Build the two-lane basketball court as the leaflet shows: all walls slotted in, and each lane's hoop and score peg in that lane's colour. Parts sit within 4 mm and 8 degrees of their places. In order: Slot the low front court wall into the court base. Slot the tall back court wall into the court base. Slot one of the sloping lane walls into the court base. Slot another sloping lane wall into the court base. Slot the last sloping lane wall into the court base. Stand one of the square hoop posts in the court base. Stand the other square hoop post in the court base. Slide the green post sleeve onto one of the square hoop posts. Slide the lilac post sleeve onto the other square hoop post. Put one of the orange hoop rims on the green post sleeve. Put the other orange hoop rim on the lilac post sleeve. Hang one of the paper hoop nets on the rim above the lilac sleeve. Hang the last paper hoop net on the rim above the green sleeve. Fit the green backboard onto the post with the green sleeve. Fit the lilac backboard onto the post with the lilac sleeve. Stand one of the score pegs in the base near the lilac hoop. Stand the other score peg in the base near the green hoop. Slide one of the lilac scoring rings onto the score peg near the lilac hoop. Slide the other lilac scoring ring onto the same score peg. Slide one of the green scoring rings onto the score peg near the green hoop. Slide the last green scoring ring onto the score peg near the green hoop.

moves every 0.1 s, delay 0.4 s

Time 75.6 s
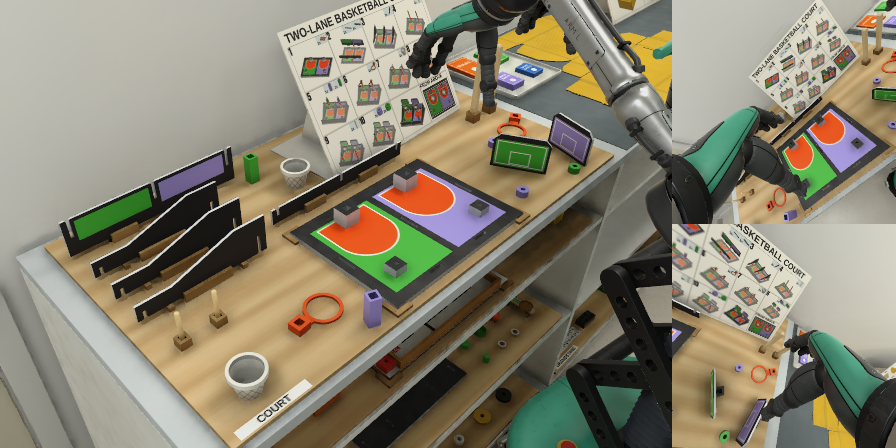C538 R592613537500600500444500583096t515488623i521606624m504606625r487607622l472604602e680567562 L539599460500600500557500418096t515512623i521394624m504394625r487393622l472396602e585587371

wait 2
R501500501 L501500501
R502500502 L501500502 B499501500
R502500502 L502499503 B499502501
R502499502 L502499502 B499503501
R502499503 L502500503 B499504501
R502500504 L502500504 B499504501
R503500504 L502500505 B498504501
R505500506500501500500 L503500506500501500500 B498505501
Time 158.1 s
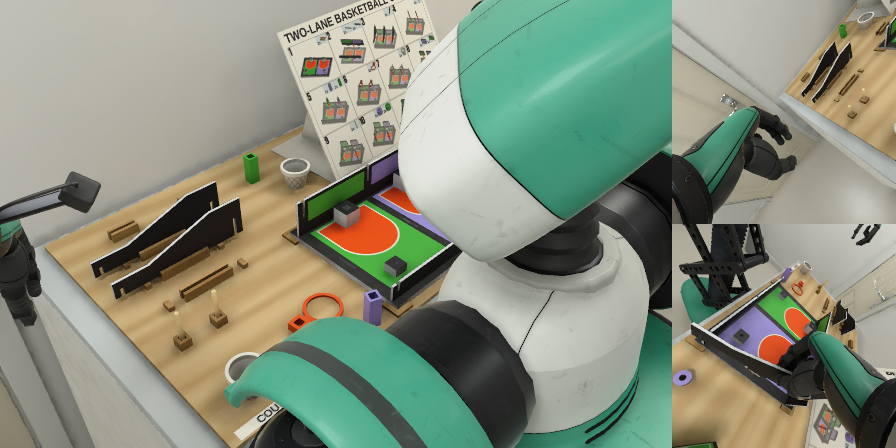C538 R550650504502600503437504423001t514539624i520554625m504555625r490540566l478539560e600603452 L416615368500600500541500409024t515473624i524433625m506434625r490460566l478460559e435595266

hold
Rt501501501i501501501
R500500499500500500500i502501501m500497499
Rt502502501i502501501m500496499
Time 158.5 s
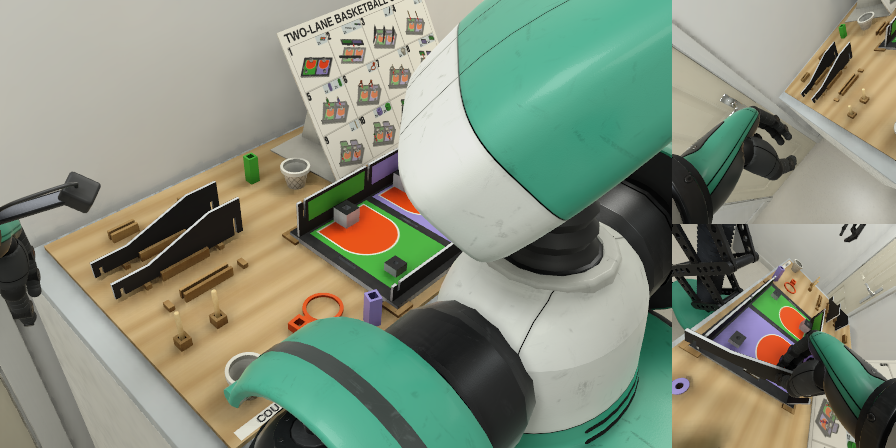C538 R551650504499600499429499429001t514539624i520554625m504556626r490540566l478539560e602604451 L416615368500600500541500409024t515473624i524433625m506434625r490460566l478460559e435595266

Rt501503500m500495498
Rt501504499i499499500m500496499
Rt501505498
Rt501505497i499499499m501497498
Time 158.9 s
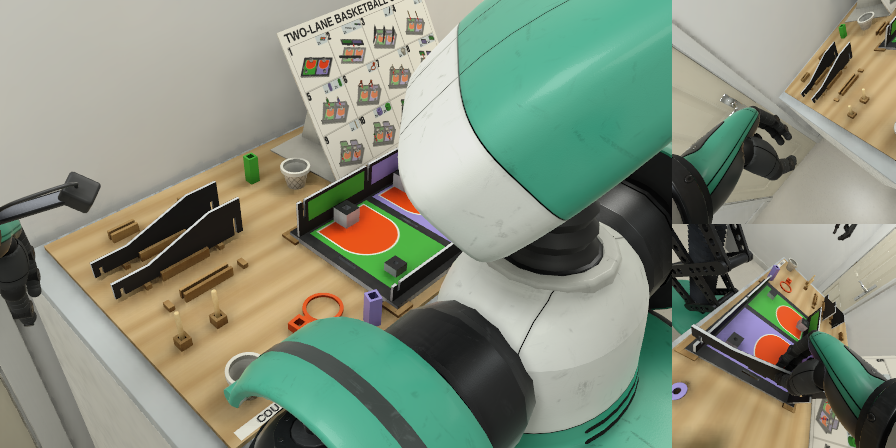C538 R551650504498600499428498430001t515538625i522555626m504554625r490540566l478539560e602604451 L416615368500600500541500409024t515473624i524433625m506434625r490460566l478460559e435595266

Rt501504497i499500499m501498498
Rt501504497i499501500
Rt500503497i499503500m501500498
Rt500501498m500501498
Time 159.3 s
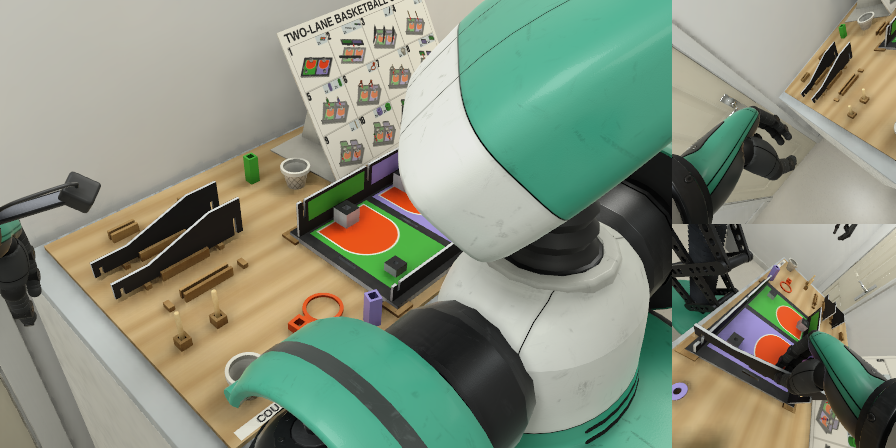C538 R551650504498600499428498430000t515539624i521555626m504554625r490540566l478539560e602604451 L416615368500600500541500409024t515473624i524433625m506434625r490460566l478460559e435595266

R500499500t500500501i500500499m500501499
Rt500499503i501499500m499500501
Rt500498503m499498502
Rt499499502m499498502
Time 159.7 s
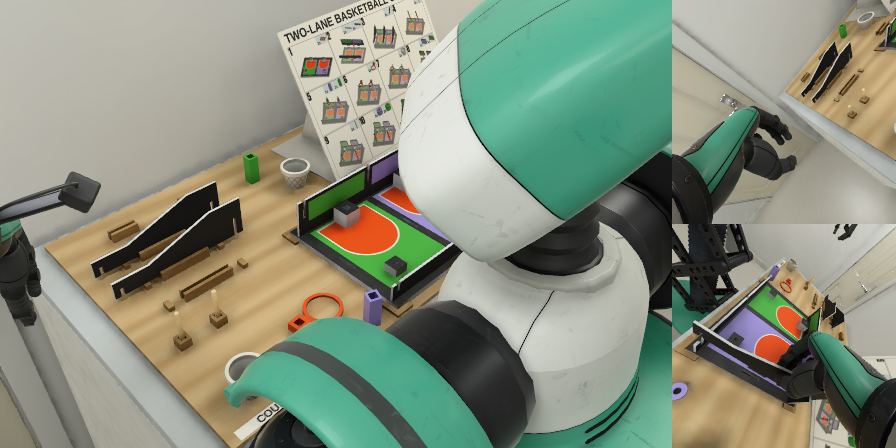C538 R551650504498600499428498430002t515540622i520557626m505555624r490540566l478539560e602604451 L416615368500600500541500409024t515473624i524433625m506434625r490460566l478460559e435595266

Rt499500500i500499500m500499501
Rt499501499
Rm500500499
Rt500501499m501501499
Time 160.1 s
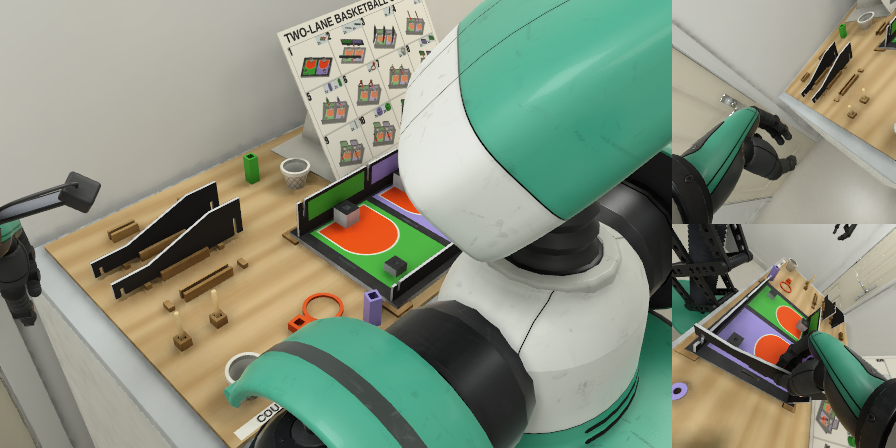C538 R551650504498600499428498430003t515537625i521556626m504555626r490540566l478539560e602604451 L416615368500600500541500409024t515473624i524433625m506434625r490460566l478460559e435595266

Rt500501498m501501498
Rt501502498
Rm500499500
hold
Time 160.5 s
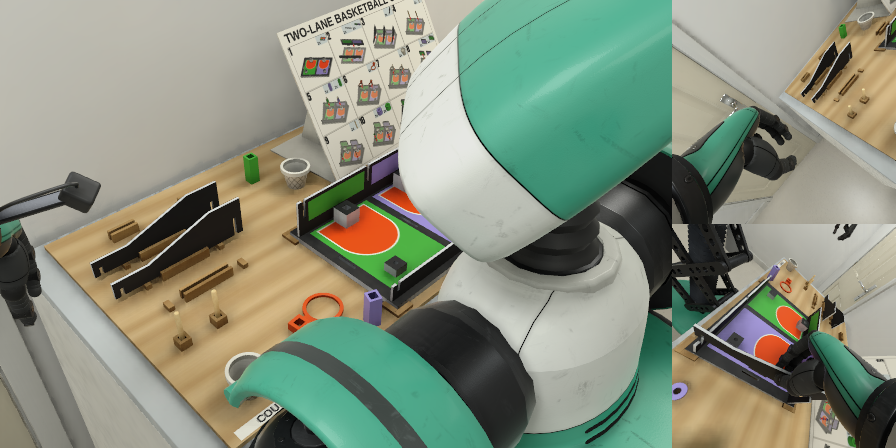C538 R551650504498600499428498430003t514538625i521556626m504555625r490540566l478539560e602604451 L416615368500600500541500409024t515473624i524433625m506434625r490460566l478460559e435595266

Rt500501501
Rt500500502m499499501
Rt500500502
hold
hold
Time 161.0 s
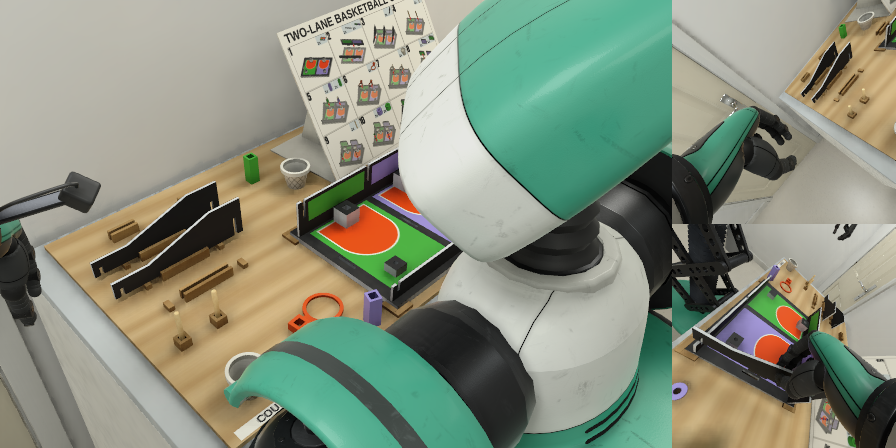C538 R551650504498600499428498430002t515538623i521556626m505555625r490540566l478539560e602604451 L416615368500600500541500409024t515473624i524433625m506434625r490460566l478460559e435595266

Rt501501500m500500499
Rt501501499
R500500500499500499500t501501498m501500499
R500501501498500498500t500497498
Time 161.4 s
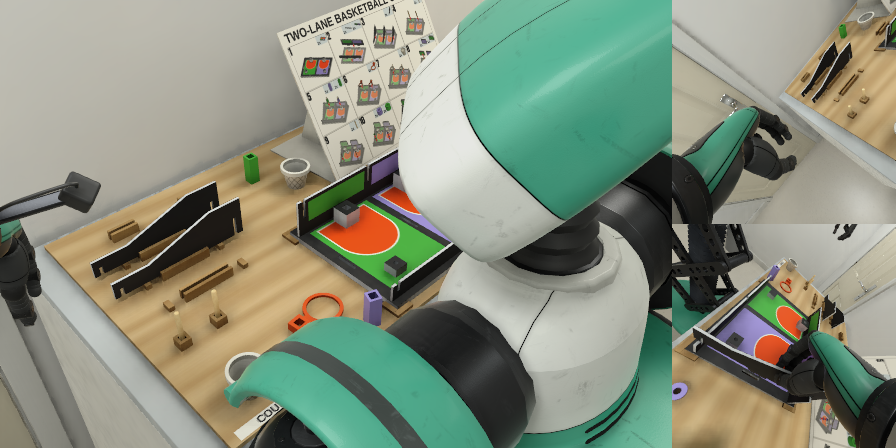C538 R551650504498600499428498430003t514538625i521556626m504555626r490540566l478539560e602604451 L416615368500600500541500409024t515473624i524433625m506434625r490460566l478460559e435595266

R500501501498500498500t500497498
R500501501498500498500t500499499
R500500500t499501500
Rt499502501
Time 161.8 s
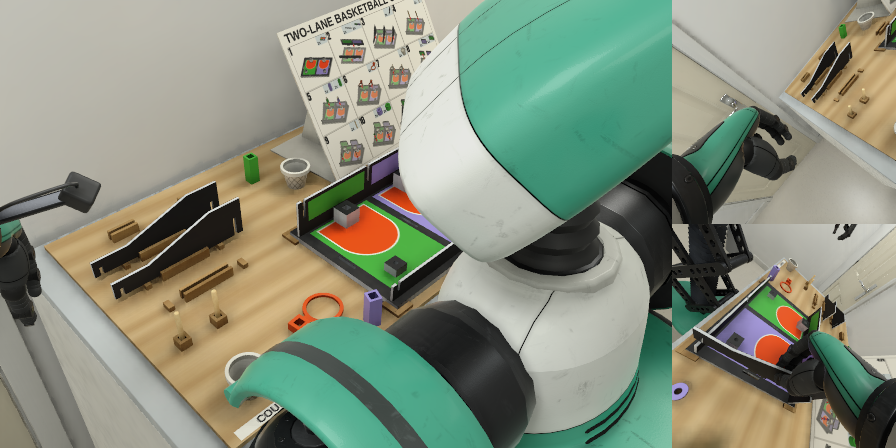C538 R551651504500600497428498430004t515537624i521556626m505555625r490540566l478539560e601604452 L416615368500600500541500409024t515473624i524433625m506434625r490460566l478460559e435595266

hold
Rt500502501
Rt500503501
Rt500504501m499499500
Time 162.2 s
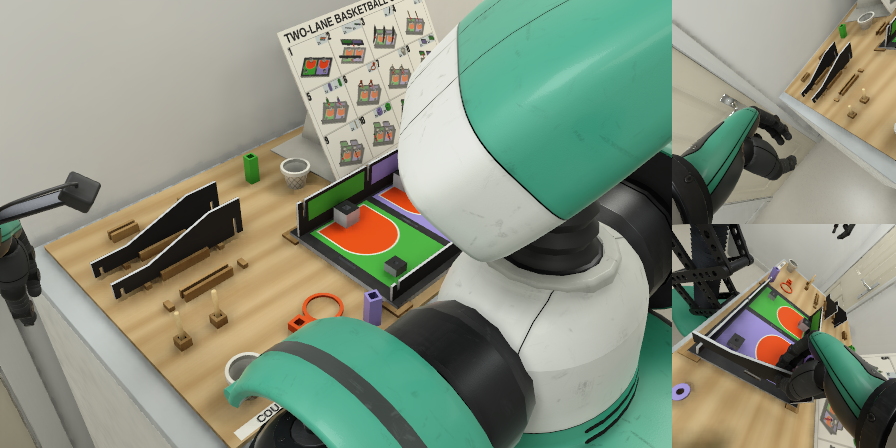C538 R551651504502600496428498430004t514537623i521556626m505555625r490540566l478539560e599604452 L416615368500600500541500409024t515473624i524433625m506434625r490460566l478460559e435595266

Rt501504500
Rm499498500
Rt501503497m499497499
Rt500498498i499498499m500496499
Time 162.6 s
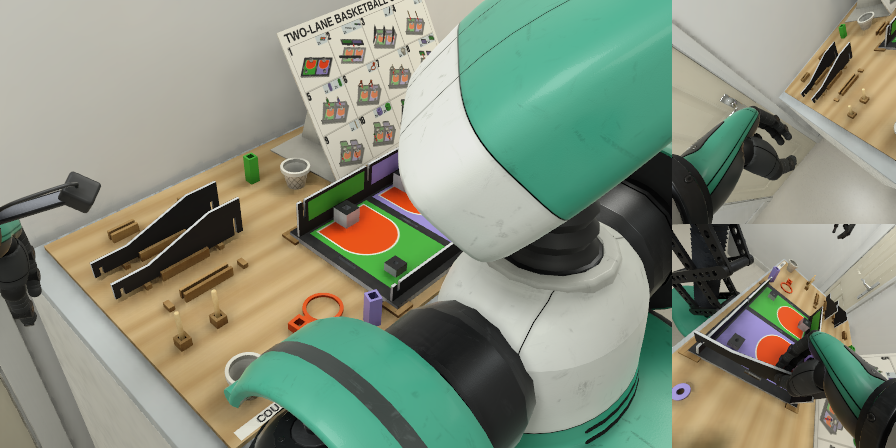C538 R551651504502600496428498430003t514538625i521556626m504556626r490540566l478539560e599604452 L416615368500600500541500409024t515473624i524433625m506434625r490460566l478460559e435595266

Rt499494498i499497498m501496498
Rt500497498m502496498
R501501499t501500499i501500500m502498498
Rt500503501i501502502m502499499
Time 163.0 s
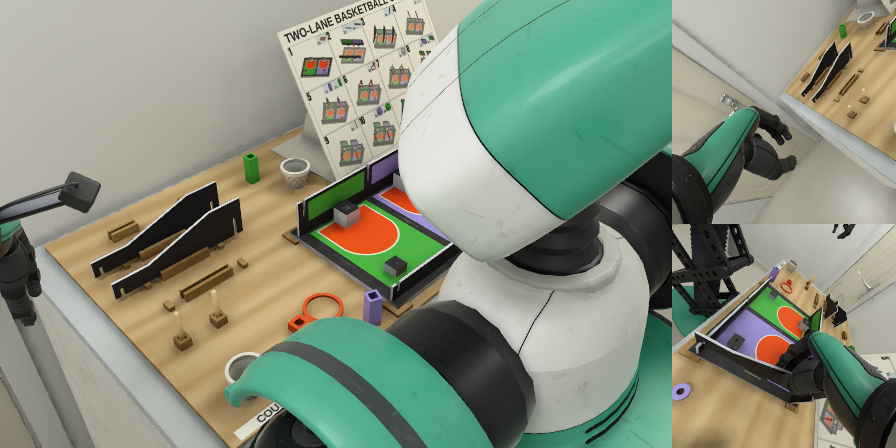C538 R551651504502600496428498430003t514538624i521556626m503555626r490540566l478539560e599604452 L416615368500600500541500409024t515473624i524433625m506434625r490460566l478460559e435595266

Rt500506502m501502500
Rt500505502i500501500m500503501
R501500500t501505501m498503501
Rt501506500
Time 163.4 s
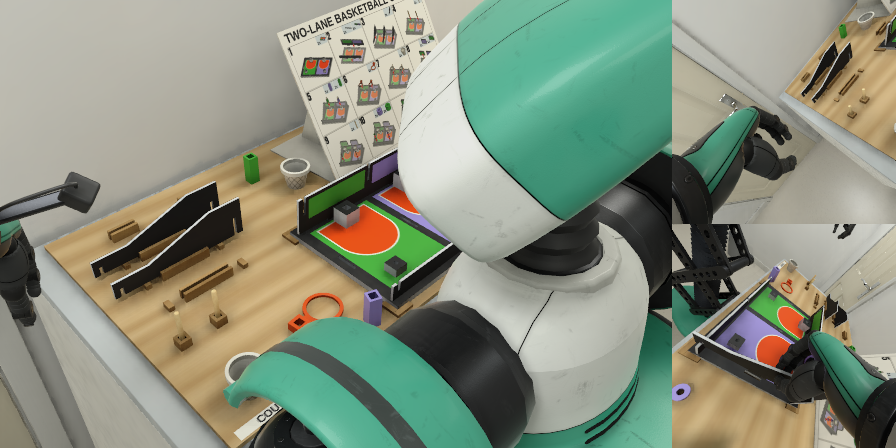C538 R551651504502600496428498430004t514535623i521555625m505553624r490540566l478539560e600604452 L416615368500600500541500409024t515473624i524433625m506434625r490460566l478460559e435595266

R501501500i500498499m498500500
R500501500t501504498i499497499m498497500
R500501499t499492499i499495499m499494499
R500502499t499493499i499494499m500492499
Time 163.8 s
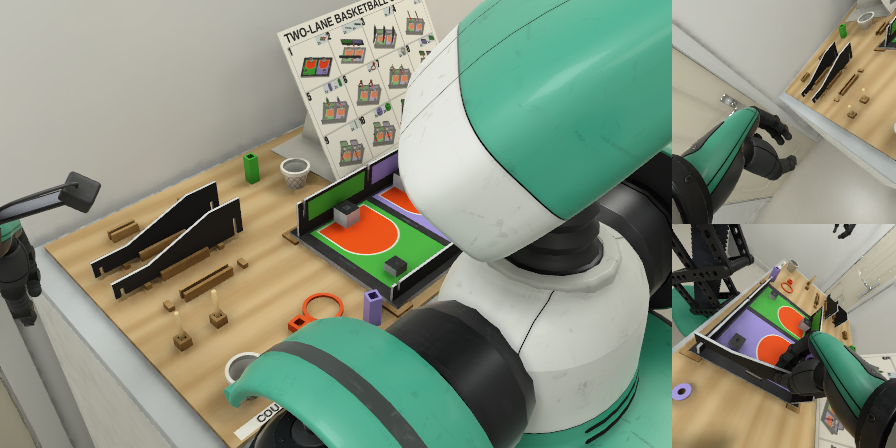C538 R551651504502600496428498430003t515540626i521557626m504558626r490540566l478539560e600604452 L416615368500600500541500409024t515473624i524433625m506434625r490460566l478460559e435595266

Rt499493498i500494499m502493498
Rt500499498i500497500m502496498
Rt501505498i501502501m502500498
Rt501506500i501506501m502506500
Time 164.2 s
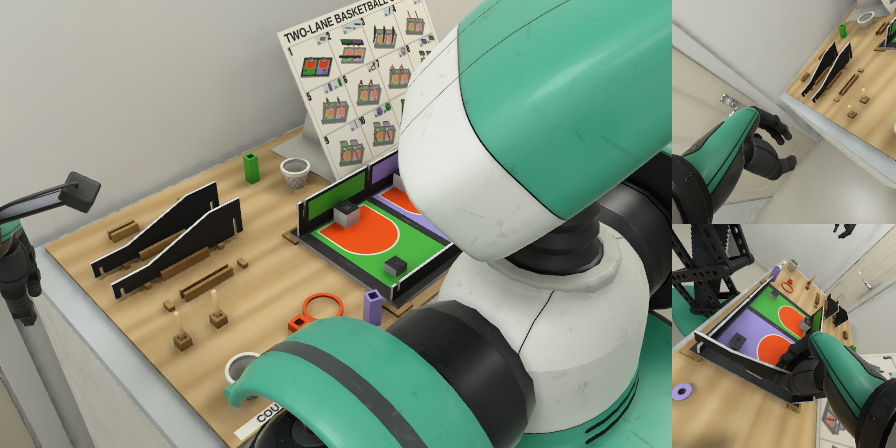C538 R551652504502600496428498430004t514535625i520554625m503553626r490540566l478539560e600604452 L416615368500600500541500409024t515473624i524433625m506434625r490460566l478460559e435595266

Rt501509501i501506501m502507500
R500500500t501505502i500502500m501508501
Rt501506501m499504501
Rt501505500i499497499m498499501
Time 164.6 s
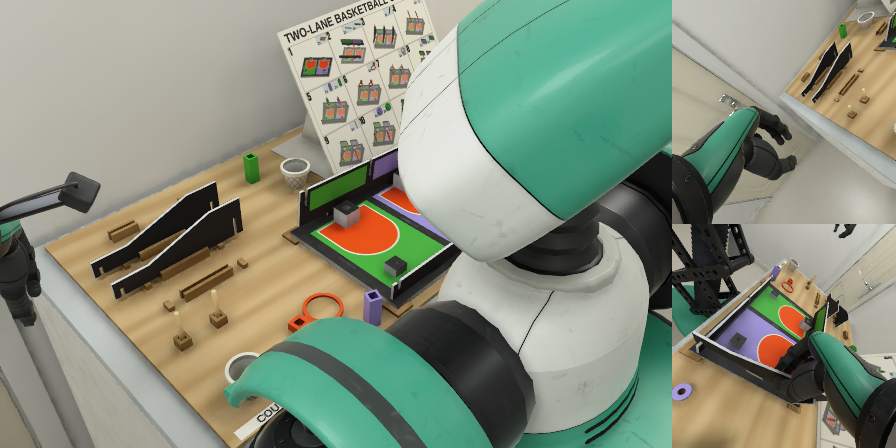C538 R551652504502600496428498430003t514535623i521554626m505553624r490540566l478539560e600604452 L416615368500600500541500409024t515473624i524433625m506434625r490460566l478460559e435595266

Rt501504499i499496498m498496500
Rt501501498i499494498m499495500
Rt499492499i500493497
Rt499493499i500492498m500496499
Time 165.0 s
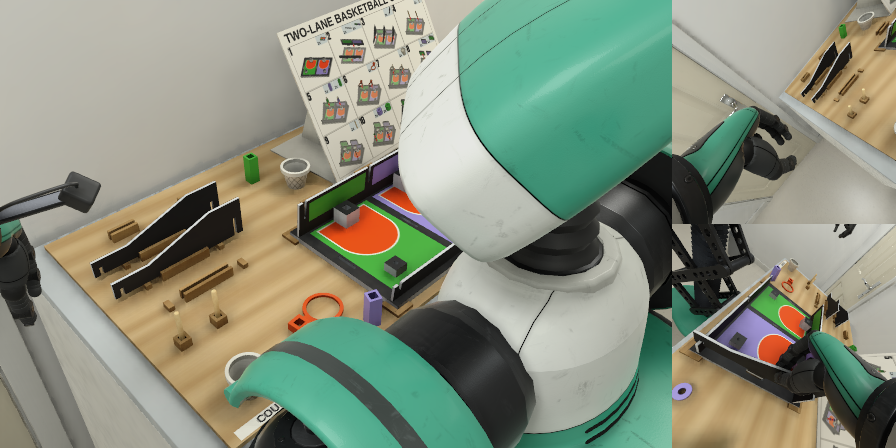C538 R551652504502600496428498430003t515540626i521557626m505559626r490540566l478539560e600604452 L416615368500600500541500409024t515473624i524433625m506434625r490460566l478460559e435595266

Rt499492498m500496498
Rt500499497i501498500m500499499
Rt500504499i501503501m500501500
R500501501t500506501i501508502m500502501
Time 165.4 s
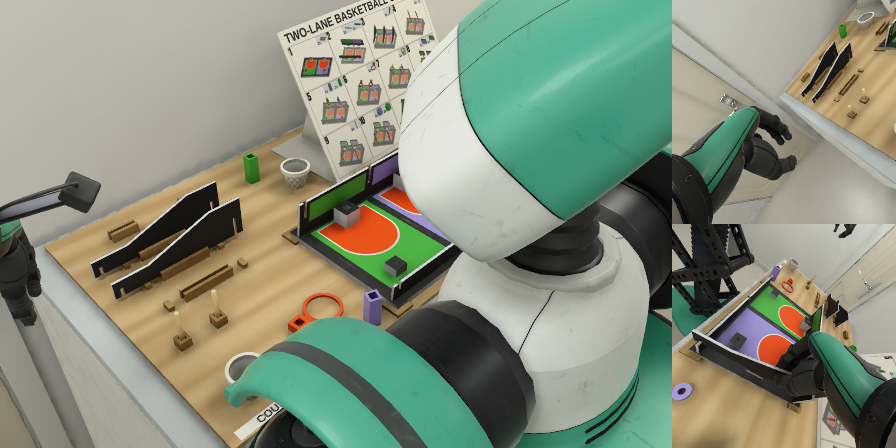C538 R551652504502600496428498430004t514534625i521553624m504555626r490540566l478539560e600604452 L416615368500600500541500409024t515473624i524433625m506434625r490460566l478460559e435595266

Rt500506502i500511503
R500501500
R500501500i499500500
Rt501503500i499495499
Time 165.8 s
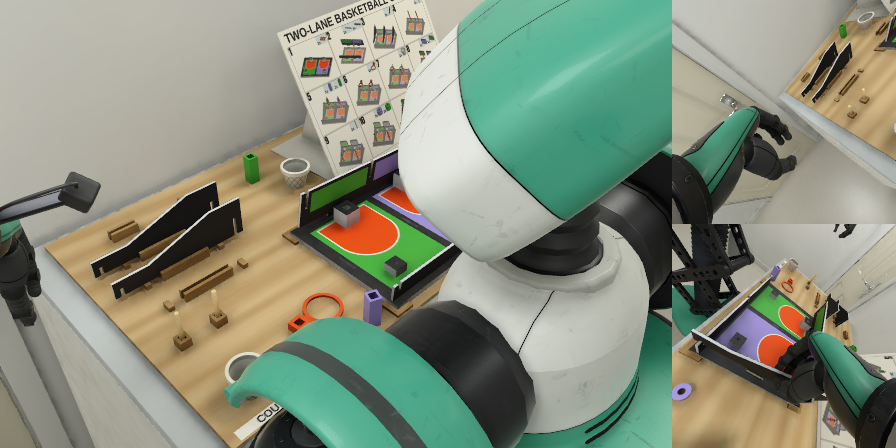C538 R551652504502600496428498430005t514535623i522554625m504554625r490540566l478539560e600604452 L416615368500600500541500409024t515473624i524433625m506434625r490460566l478460559e435595266

R500501501t501503499m501499499
R500501501i500497499m501498499
R499501500t501502498m501497498
R500502500m500496498
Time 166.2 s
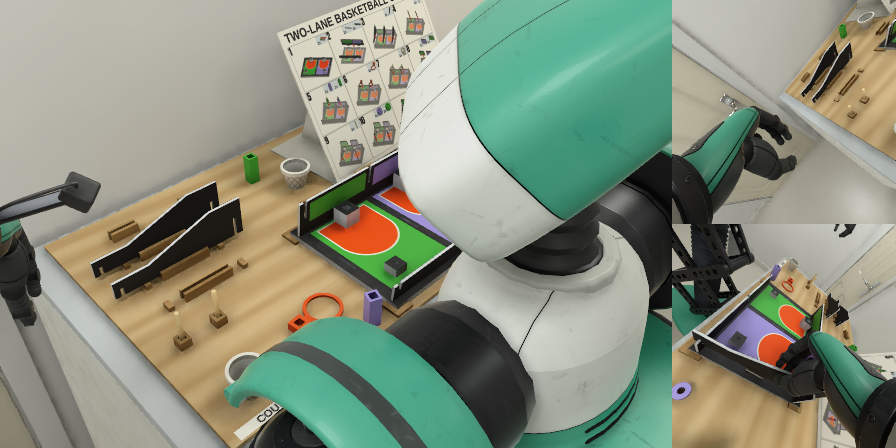C538 R551653504502600496428498430005t514538625i521559627m504556626r490540566l478539560e600605452 L416615368500600500541500409024t515473624i524433625m506434625r490460566l478460559e435595266

R500502500i500498499
R500502500
R501502500
R501502500
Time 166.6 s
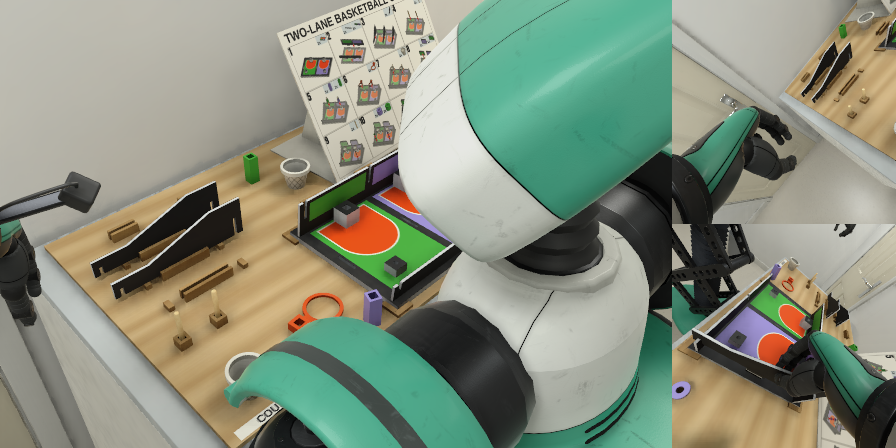C538 R551654504502600496428498430003t515538624i521556626m505555625r490540566l478539560e599605452 L416615368500600500541500409024t515473624i524433625m506434625r490460566l478460559e435595266

hold
hold
R501501500
hold
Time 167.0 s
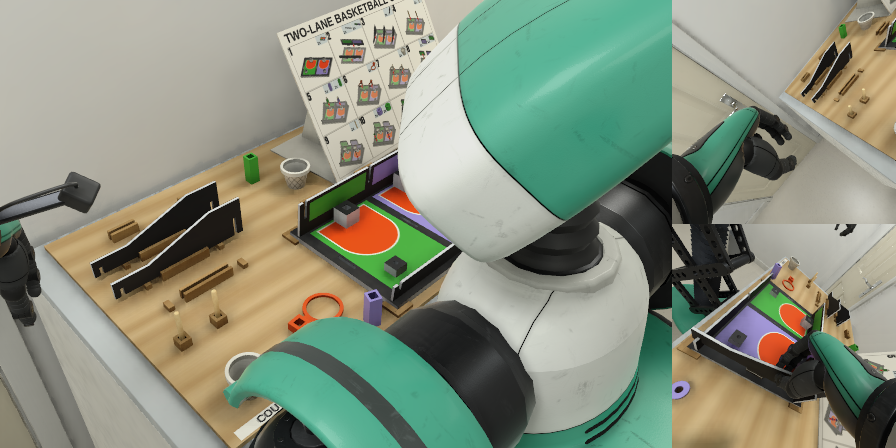C538 R551654504501600496429498430002t514538623i521555625m505555625r490540566l478539560e599605452 L415615368500600500541500409024t515473624i524433625m506434625r490460566l478460559e435595266

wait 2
Rt501502501i500498500m499499501
Rt501503502i500495500
Rt501505501i500494499m498498501
Rt501506500i500493498m499497500
Rt501507498m500496499
